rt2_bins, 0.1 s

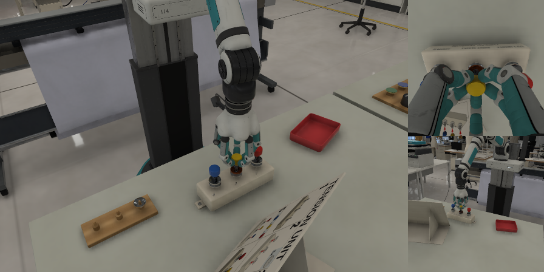R 680 -68 110, -1 0 -100, 76 65 0, 22, tips 0 -18 146, 18 -6 146, 11 16 146, -11 16 146, -18 -6 145. Camera 1174 -367 628, -73 31 -61, 43 90 -5

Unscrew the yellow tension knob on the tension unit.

0 129 128 128 128 128 170 243 128 128 128 128 128 128 128 128 128 128 128 128 128 128 128
